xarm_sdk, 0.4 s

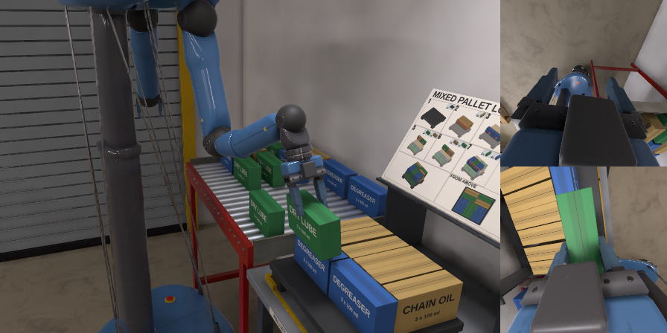R 129 -689 230, 3 -38 -92, -96 24 -13, 55. L 252 658 184, 0 0 -100, 94 -34 0, 94. Base. Camera -542 -1395 687, 53 77 -34, 83 -56 1
right.set_servo_cartesian([129.5, -689.0, 229.9, -172.1, -21.1, -106.9])
right.set_gripper_position(495)
left.set_servo_cartesian([251.6, 657.6, 184.3, -179.9, 0.0, 70.1])
left.set_gripper_position(850)
base.move(0.0, 0.0, 0.0)

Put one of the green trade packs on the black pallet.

right.set_servo_cartesian([77.6, -755.6, 204.1, -170.0, -21.2, -107.5])
right.set_gripper_position(404)
left.set_servo_cartesian([251.6, 658.1, 184.0, -179.9, 0.0, 70.1])
base.move(0.1, 0.1, 0.0)
